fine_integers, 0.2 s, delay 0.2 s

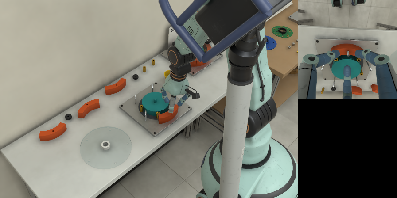R 279 -46 935, 6 2 -100, 58 81 6, 39, tips 0 -28 147, 24 14 147, -24 14 146. Base. Camera -211 755 1932, 42 -55 -72, -79 -61 1
27906,-4595,93493,9516,29387,664,3915,0,-2764,14655,2357,1385,14659,-2411,1372,14623,0,0,0

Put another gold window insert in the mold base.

29476,-5686,94099,9091,29538,677,2763,0,-2112,14655,1847,1011,14665,-1891,1109,14628,-5,-15,0
